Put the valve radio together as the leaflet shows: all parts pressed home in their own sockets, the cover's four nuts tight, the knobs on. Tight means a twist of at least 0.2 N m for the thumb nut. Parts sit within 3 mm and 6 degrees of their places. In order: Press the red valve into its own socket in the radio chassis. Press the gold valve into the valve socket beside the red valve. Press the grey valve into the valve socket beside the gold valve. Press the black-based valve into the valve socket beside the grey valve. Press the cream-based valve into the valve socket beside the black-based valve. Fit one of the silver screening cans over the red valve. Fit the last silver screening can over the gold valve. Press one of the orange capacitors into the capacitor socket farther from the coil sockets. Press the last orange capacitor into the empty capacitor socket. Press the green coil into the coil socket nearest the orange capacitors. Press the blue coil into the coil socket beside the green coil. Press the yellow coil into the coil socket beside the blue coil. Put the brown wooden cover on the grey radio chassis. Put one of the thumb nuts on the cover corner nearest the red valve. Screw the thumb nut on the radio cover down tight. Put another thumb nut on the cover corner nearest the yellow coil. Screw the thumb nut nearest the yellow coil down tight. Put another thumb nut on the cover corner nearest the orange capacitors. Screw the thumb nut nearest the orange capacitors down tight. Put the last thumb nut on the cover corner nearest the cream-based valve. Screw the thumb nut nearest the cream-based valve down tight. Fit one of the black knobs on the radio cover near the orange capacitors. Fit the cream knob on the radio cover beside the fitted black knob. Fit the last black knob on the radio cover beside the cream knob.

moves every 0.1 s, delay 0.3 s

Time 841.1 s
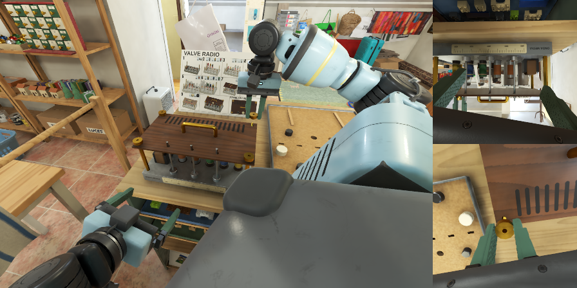C540 R529576373501600500401501513025e595546342 L465593309520545587408480532110e401560206 E445540

hold
hold
hold
hold
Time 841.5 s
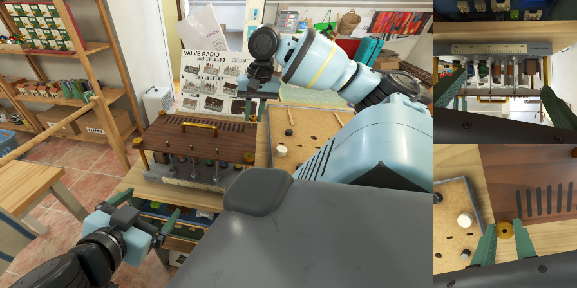C540 R529578373500600500401500513025e596547342 L465593309520545587408480532110e401561205 E445540

R500501500
R500502501
R500504501
R501504501
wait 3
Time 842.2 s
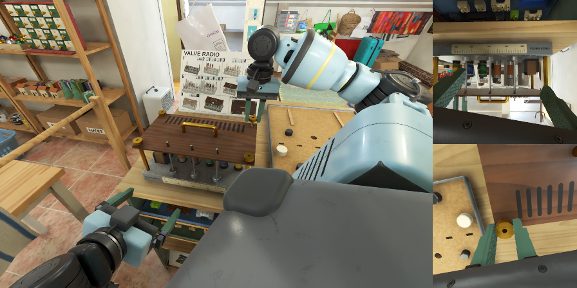C540 R529579373501600500401501513025e596547342 L465593309520545587408480532110e401561206 E445540

R499500500
R499501500
hold
R500501500
R500502500
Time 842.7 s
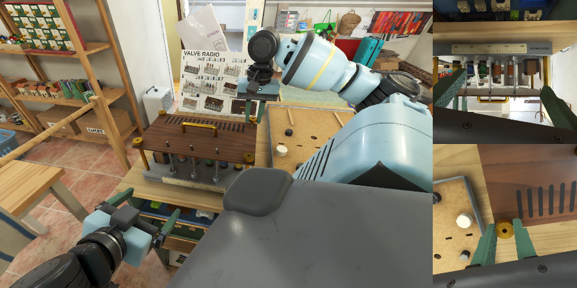C540 R529580373501600500401501513025e596547342 L465593309520545587408480532110e401561206 E445540

hold
R501502501
R501502501
hold
R500501500
